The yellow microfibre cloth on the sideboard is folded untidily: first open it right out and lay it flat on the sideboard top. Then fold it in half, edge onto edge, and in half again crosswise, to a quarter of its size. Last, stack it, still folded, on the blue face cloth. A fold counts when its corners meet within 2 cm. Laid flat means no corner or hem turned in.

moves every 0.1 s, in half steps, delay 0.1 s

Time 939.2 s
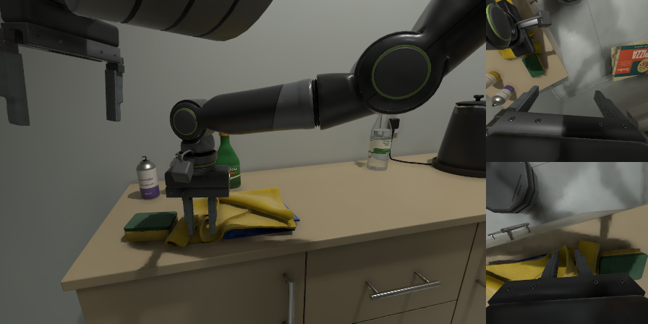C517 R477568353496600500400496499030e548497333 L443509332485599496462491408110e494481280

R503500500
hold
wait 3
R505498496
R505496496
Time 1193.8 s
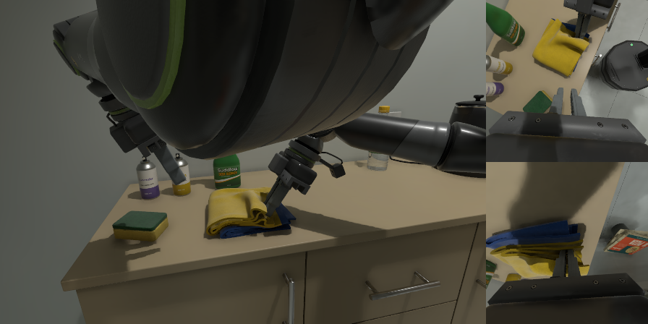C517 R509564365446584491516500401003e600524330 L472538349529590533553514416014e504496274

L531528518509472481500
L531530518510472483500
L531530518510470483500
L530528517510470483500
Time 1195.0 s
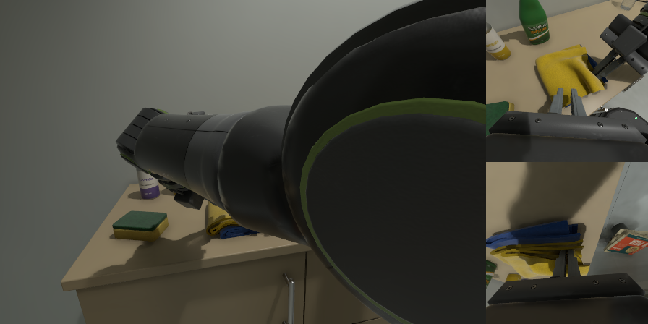C517 R509564365446584491516499401003e600524330 L488554360530571564590500457014e519507269

hold
L506506502
L511514508
L515516511
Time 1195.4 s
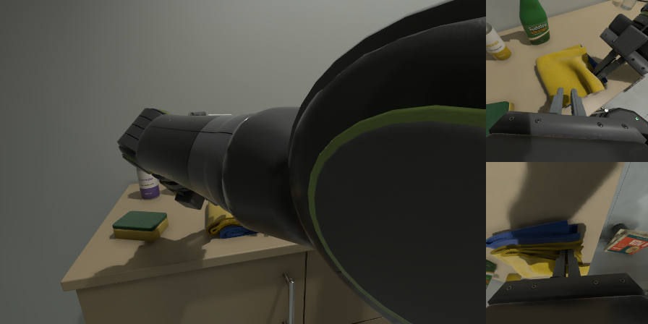C517 R509564365446584491516500401003e600524330 L489556361530571564590500457014e519507270

L511516508
L508514503
L503510500
L501510498
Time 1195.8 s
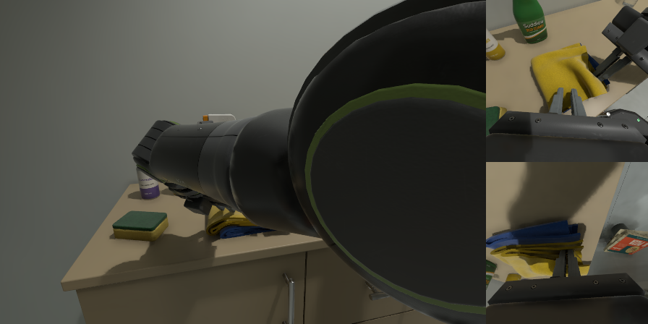C517 R509564365446584491516499401003e600524330 L491559363530571564590500457014e519506271

L501510498
L502510497
L501508496
L501508496
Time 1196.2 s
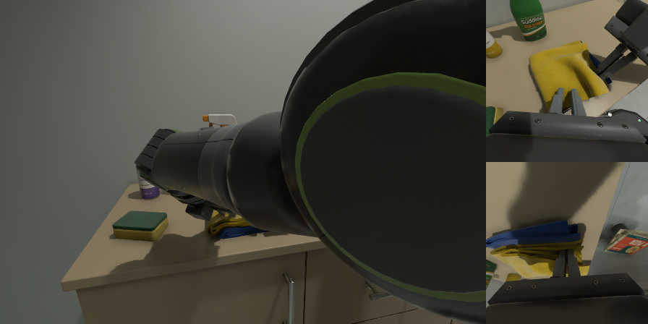C517 R509564365446584491516500401003e600524330 L491562363530571564590500457014e518505271

L500508497
L501506498
hold
hold
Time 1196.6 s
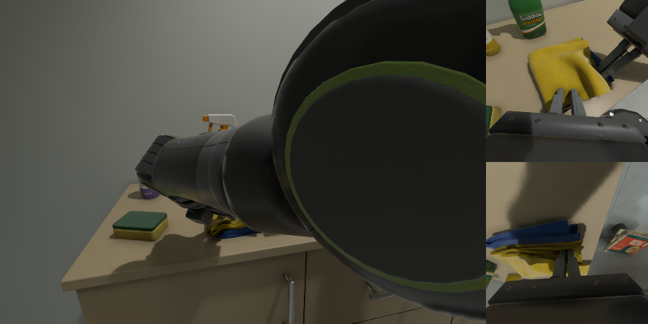C517 R509564365446584491516500401003e600524330 L491564363530571564590500457014e517505271

hold
L502502497
L502504497
L500504497
hold
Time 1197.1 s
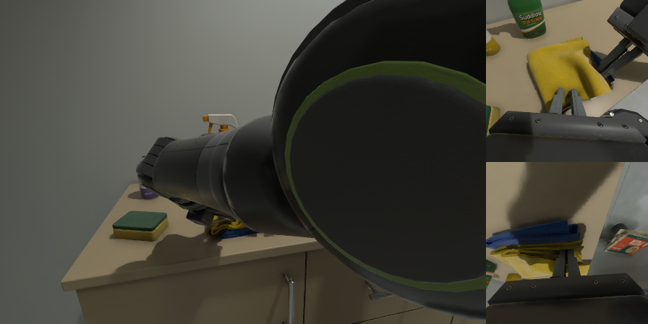C517 R509564365446584491516500401003e600524330 L491564363530571564590500457014e517505271

hold
L502500497
R501500498
R504500498
R508498499
R510498500
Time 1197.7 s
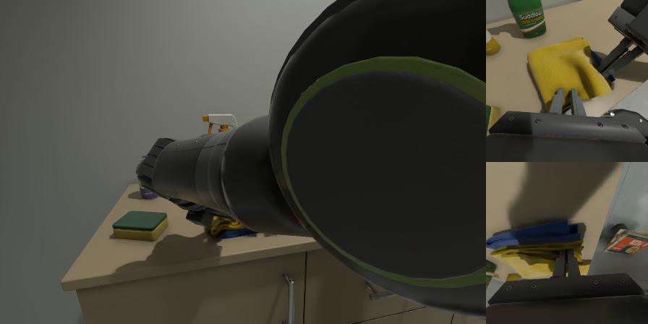C517 R510564365446584491516500401003e601524330 L491564363530571564590500457014e517505271

R510500500
R507498500
R507498500
R508498499
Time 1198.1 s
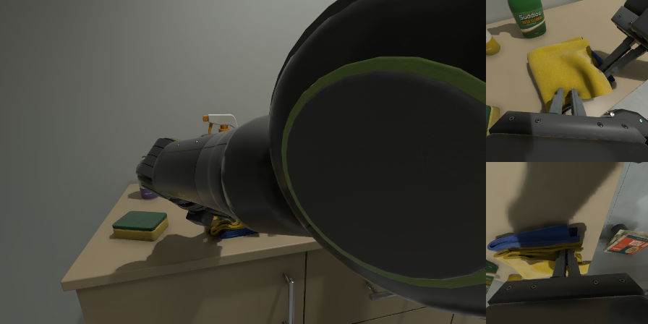C517 R511564366446584491516500401003e603524331 L491564363530571564590500457014e517505271

R508498499
R506500499
hold
hold
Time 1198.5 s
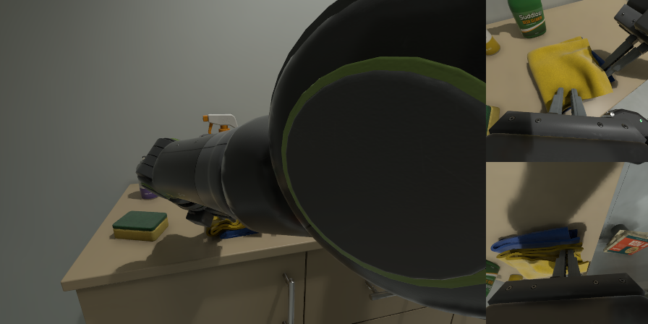C517 R513564366446584491516500401003e604524331 L491564363530571564590500457014e517505271

hold
R504498498
R508498499
R508500499
R508500499
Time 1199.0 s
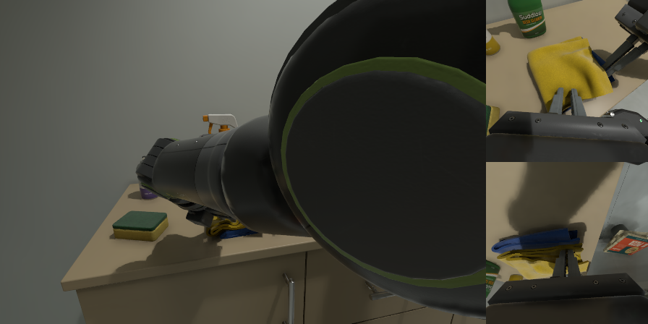C517 R514564366446584491516500401003e605524330 L491564363530571564590500457014e517505271

hold
hold
hold
hold
R501492498500500493500
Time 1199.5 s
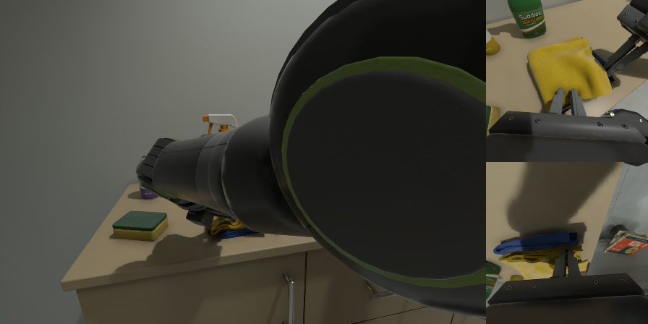C517 R514564366446584491516500401003e605524330 L491564363530571564590500457014e517505271

R503488500503500485500
R503488500504500481500
R504488501504500478500
R506492502503502472500
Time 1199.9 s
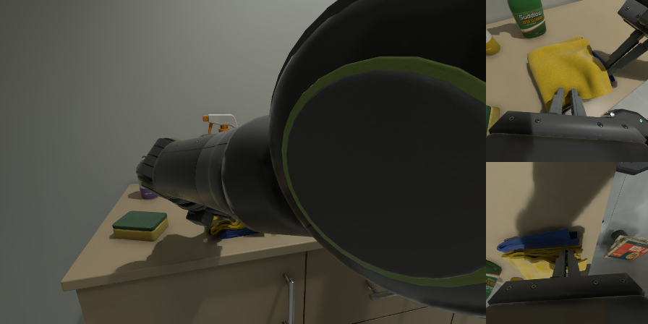C517 R515562366456589493516500401003e599523331 L491564363530571564590500457014e517505271

R506496502504504468500
R507498500506504465500
R509498501506502468500
R507496500503502475500
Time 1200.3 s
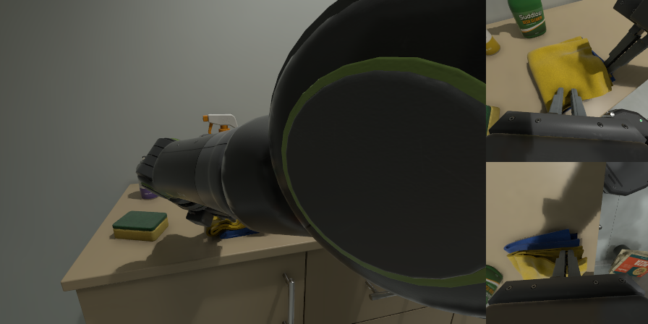C517 R516562367479598497513500401003e589521331 L491564363530571564590500457014e517505271

R506496499503502482500
hold
R501498498
hold
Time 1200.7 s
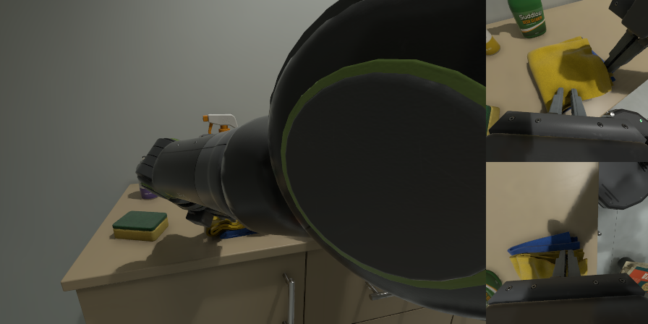C517 R517561367489599499512500401003e585520331 L491564363530571564590500457014e517505271

hold
R501498498501500498526
hold
hold
hold
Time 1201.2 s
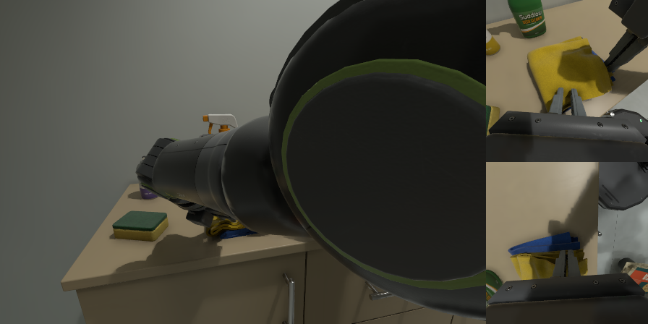C517 R517561367490599499512501401004e585520331 L491564363530571564590500457014e517505271

hold
hold
hold
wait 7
R500486507
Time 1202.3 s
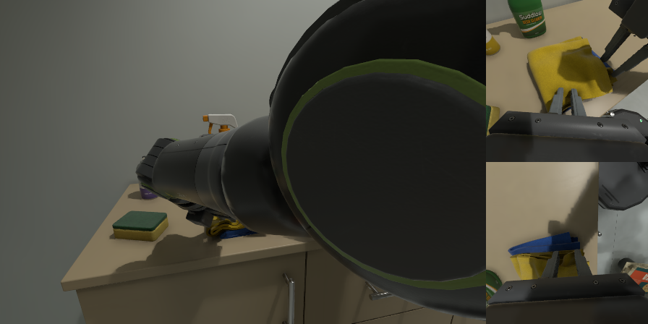C517 R517561367490599499512501401029e585520331 L491564363530571564590500457014e517505271

R498472516
R490470530499500502500
R484474545498500503500
R484478555499500504500
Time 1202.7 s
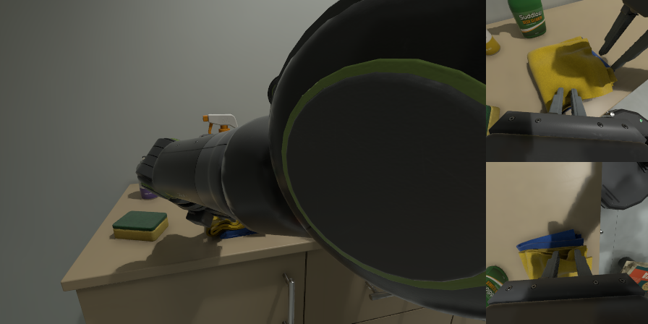C517 R516556373489599499512500401029e583518340 L491564363530571564590500457014e517505271

R483480557
R485484548500500503500
R489486536
R494492518
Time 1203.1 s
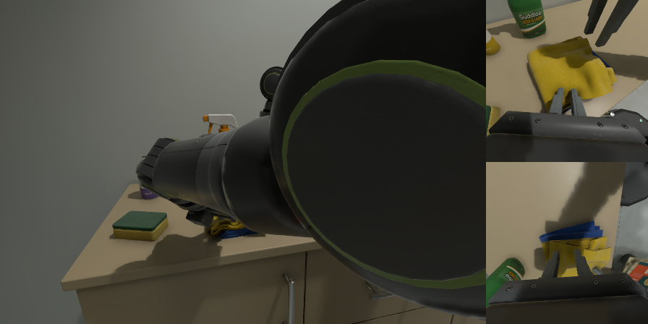C517 R512553384487599498512500401029e581514350 L491564363530571564590500457014e517505271

hold
R501498498
hold
R501498498500500500503
R500504500501502496500
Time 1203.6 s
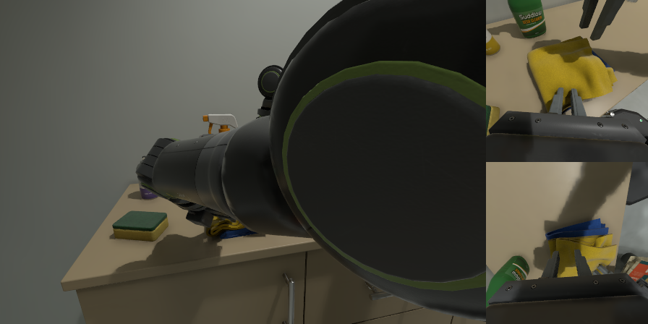C517 R511552386487599498512500401029e581513351 L491564363530571564590500457014e517505271

R498512503502502487500
R496518505503504480500
R496522505502504477500
R496518505503504480500
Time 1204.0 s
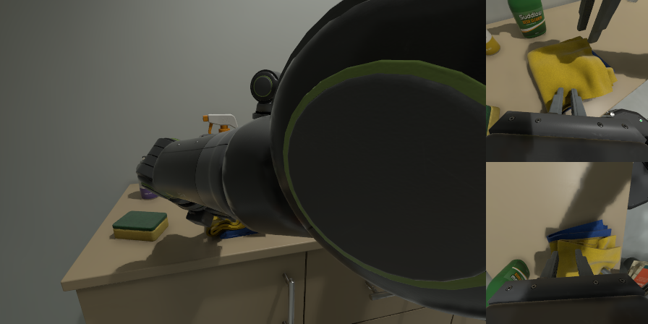C517 R511556387498600500510500400032e574510352 L491564363530571564590500457014e517505271

R499510504503502485500
R502504501
hold
hold
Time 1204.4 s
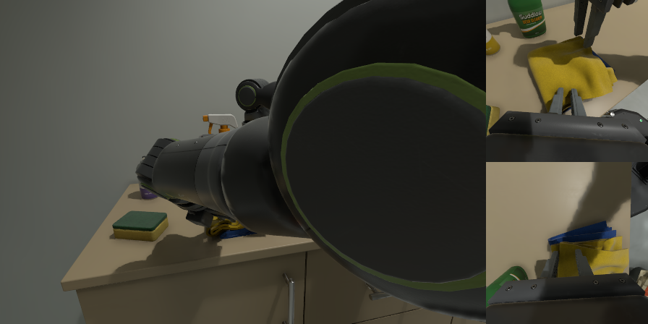C517 R510558388507600501509500400032e571508352 L491564363530571564590500457014e517505271

hold
hold
hold
R502502497500506500500
R502508497500510500500
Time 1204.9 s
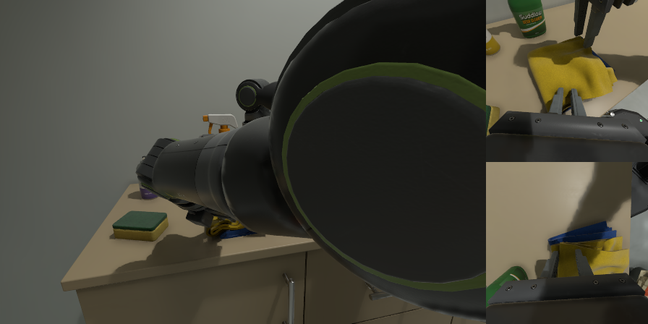C517 R510559388507600501507500400032e571508352 L491564363530571564590500457014e517505271

R505512496500512500500
R505512496500514500500
R505510496500512500500
R504508498500510500500
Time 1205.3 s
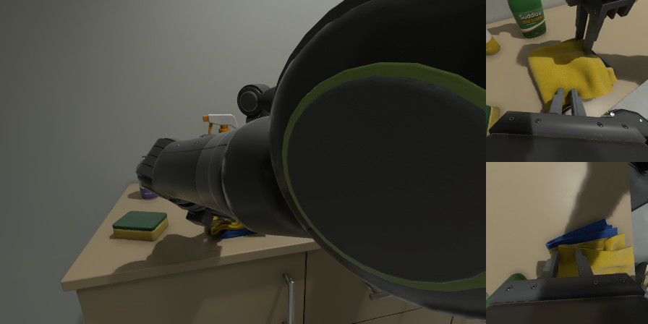C517 R511561388507600500498500400032e572509352 L491564363530571564590500457014e517505271

hold
R501500498500502500500
hold
hold
R500498497502500501497
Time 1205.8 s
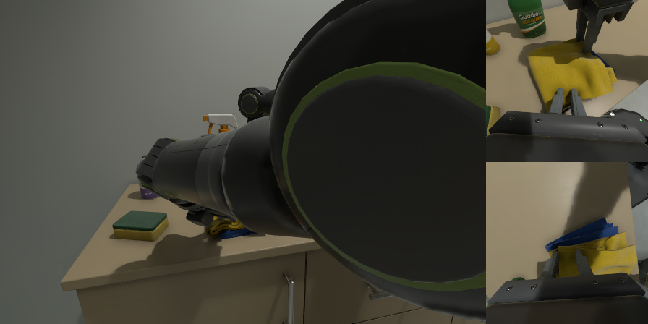C517 R511562388507600500495500400032e572509352 L491564363530571564590500457014e517505271

hold
R502498497
hold
R501498498500500500497
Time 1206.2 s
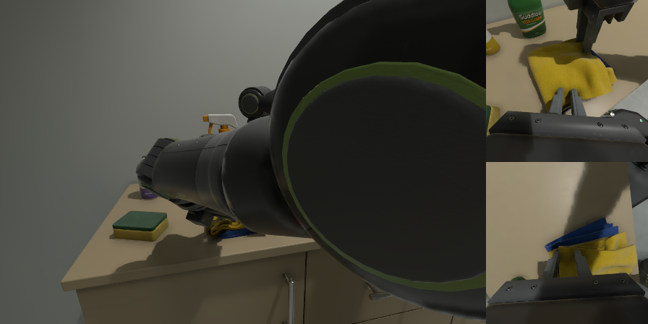C517 R512562388506600500495500400029e572509351 L491564363530571564590500457014e517505271

hold
R501498498500500500497
hold
R501498498500500500497
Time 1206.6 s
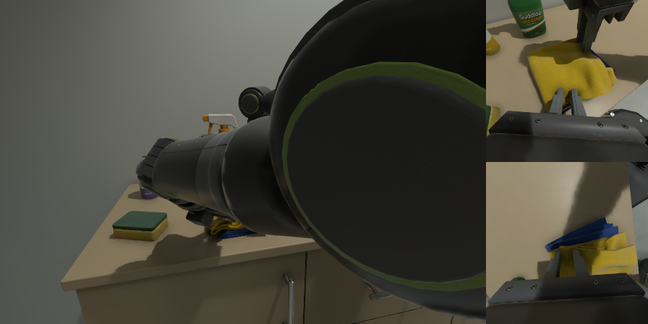C517 R512562388506600500495500400023e572509351 L491564363530571564590500457014e517505271

hold
R500498497500500500497
hold
R501498498500500500497
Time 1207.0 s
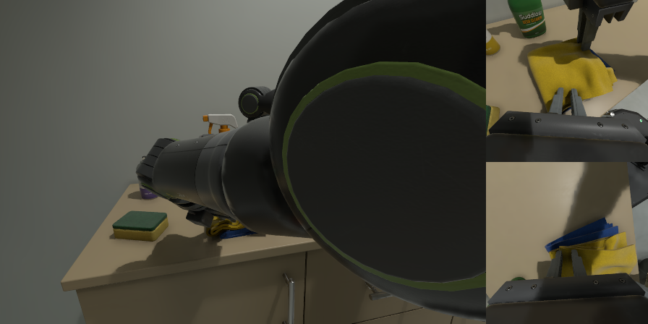C517 R511562388507600500495500400018e572509352 L491564363530571564590500457014e517505271

hold
R501498498500500500497
hold
R501498498501500498497
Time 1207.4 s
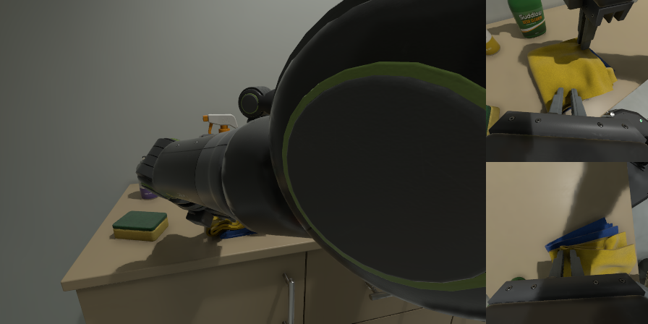C517 R511562388507600500495500400012e572509352 L491564363530571564590500457014e517505271

hold
R501498496500500500497
hold
hold
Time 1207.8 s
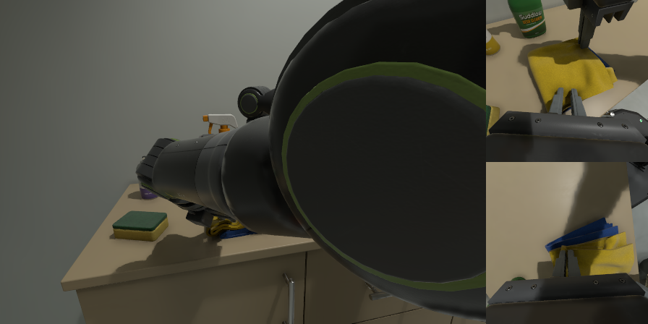C517 R511562388507600500495500400004e572509352 L491564363530571564590500457014e517505271

R501500498
hold
hold
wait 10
R500490500
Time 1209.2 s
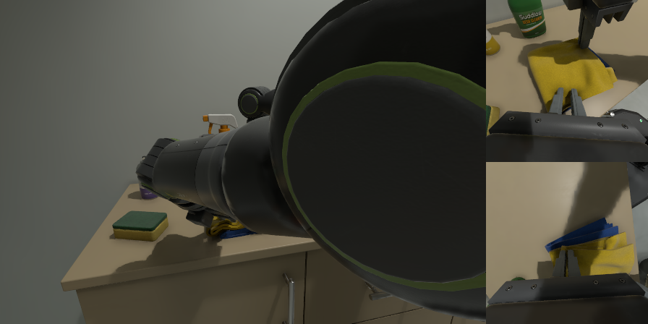C517 R511562388507600500495500400004e572509352 L491564363530571564590500457014e517505271

R500484503500498500500
R499486504502494501500
R500490507500492500500
R499492512500492500500
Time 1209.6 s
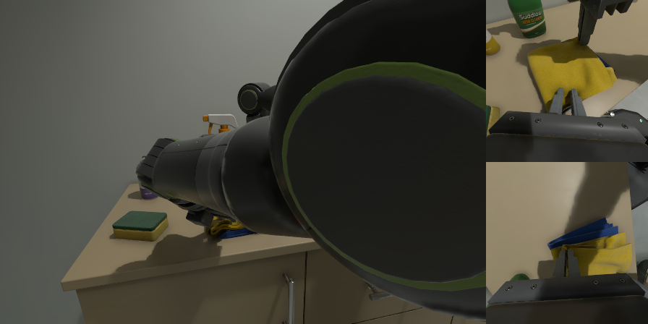C517 R511560389507600500498500400004e571508353 L491564363530571564590500457014e517505271

R498494513500492500500
R499496512500492500500
R499496512500492500500
hold
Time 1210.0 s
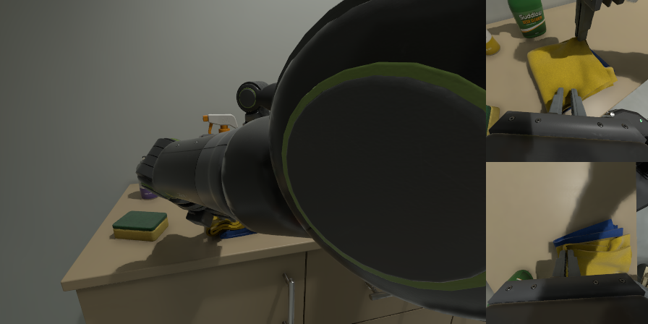C517 R511559393507600500504500400004e570506355 L491564363530571564590500457014e517505271

hold
hold
L501488496
L500478493
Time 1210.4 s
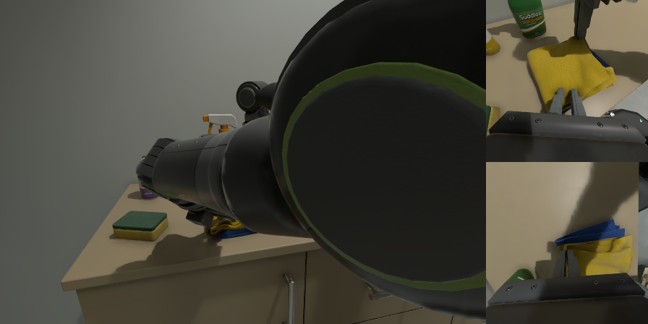C517 R511559393507600500505500400004e570506355 L490563363530571564590500457014e518505271

L499472492
R501498498 L499470492
L500472493
L500476493
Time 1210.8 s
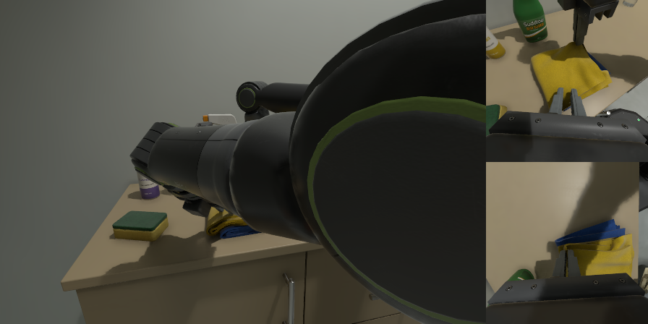C517 R511559393507600500505500400004e570506355 L490558361530571564590500457014e519507270

L499484494
hold
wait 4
L504496498
hold
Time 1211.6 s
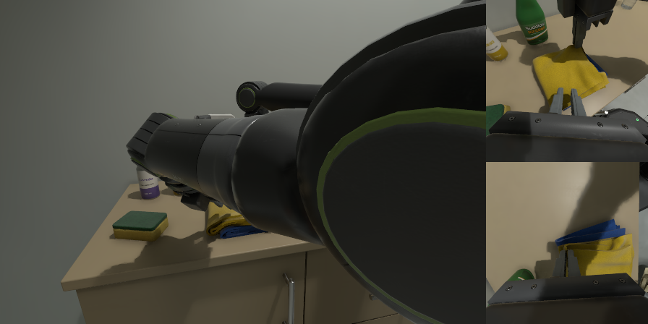C517 R510559393507600500505500400004e570506355 L490556361530571564590500457014e520507270

hold
L501498498
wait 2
R502498501502496501500
R501496506502494501500
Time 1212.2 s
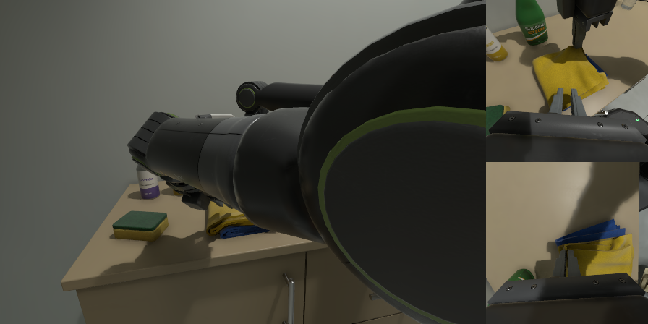C517 R510559393507600500505500400004e570506355 L490556361530571564590500457014e520507270

R500496507500494500500
R500496507500494500500
R500496507500494500500
R500496507500494500500
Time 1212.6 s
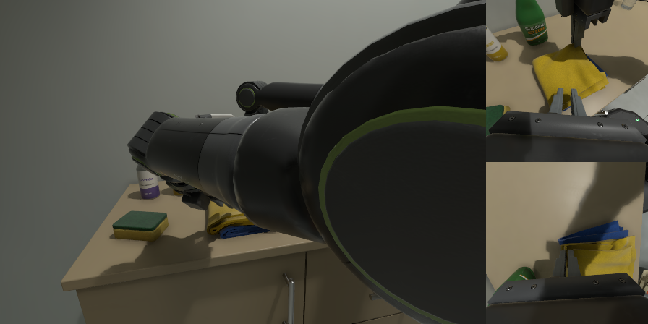C517 R510559395507600501510500400004e570505357 L490556361530571564590500457014e520507270

hold
hold
R500496497
hold
hold
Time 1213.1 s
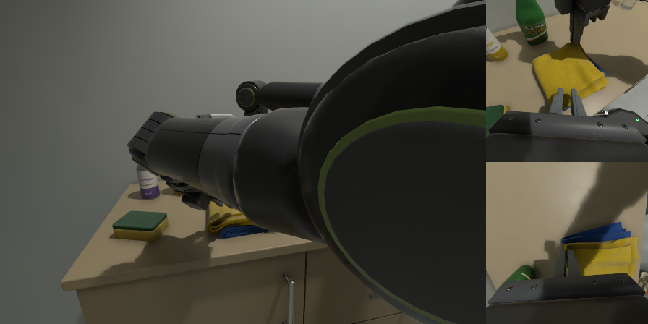C517 R510559396507600501512500401004e570504358 L490556361530571564590500457014e520507270

hold
hold
R501498496
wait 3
R503498492
R504498488500502500500
R504500488
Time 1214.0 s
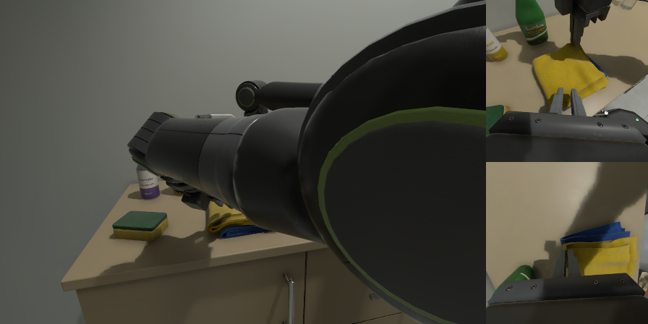C517 R510559395507600501511500401004e570505357 L490556361530571564590500457014e520507270

R504500488500502500500
R504500488500504500500
R504500488
hold
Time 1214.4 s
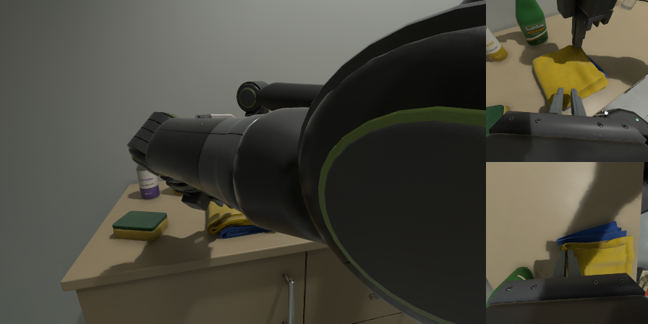C517 R511559393507600501509500400004e571506355 L490556361530571564590500457014e520507270

hold
hold
R499496502
R500496507
R501496506
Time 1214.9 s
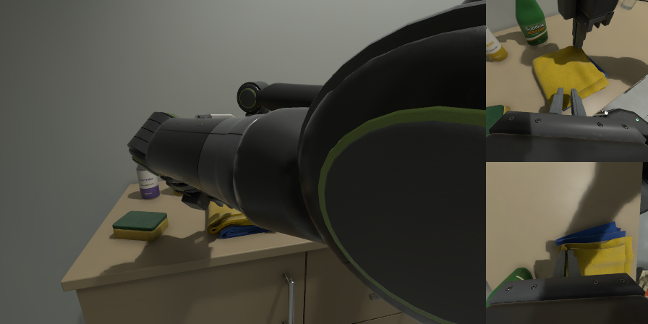C517 R510559394507600501509500400004e570506356 L490556361530571564590500457014e520507270

hold
hold
R501498498501500498524
hold
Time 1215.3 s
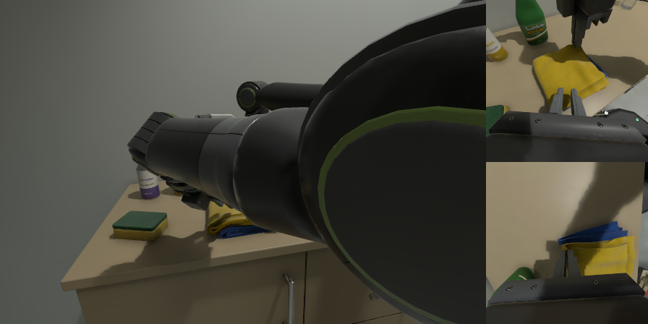C517 R511559394507600501509500400004e570506356 L490556361530571564590500457014e520507270

hold
hold
hold
hold
